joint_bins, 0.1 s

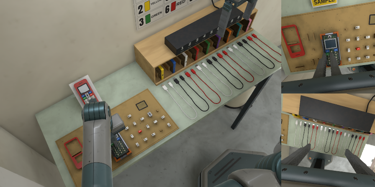R joints 115 29 -86 106 -64 98 -100, 514 -94 275, 0 0 -100, 0 -100 0, 128. L joints 99 78 -100 109 -89 88 26, 500 510 49, 0 0 -100, -9 -100 0, 13. Torso joints 655. Base. Camera 155 559 904, 46 -27 -85, -60 -80 -7

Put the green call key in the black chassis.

128 128 128 128 128 128 128 255 127 128 128 128 127 127 128 21 128 128 128 128
